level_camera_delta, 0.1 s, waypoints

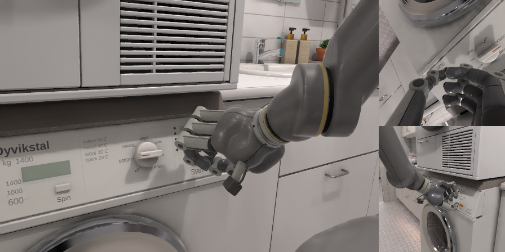R 46 226 625, -42 56 71, -80 -60 -1, 0, tips 0 0 176, 30 14 132, 0 14 133, -30 14 132. Camera 1002, 1 25 97, 100 -5 0

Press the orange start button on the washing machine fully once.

R492506509500500500500t500500500i500500500m500500500r500500500
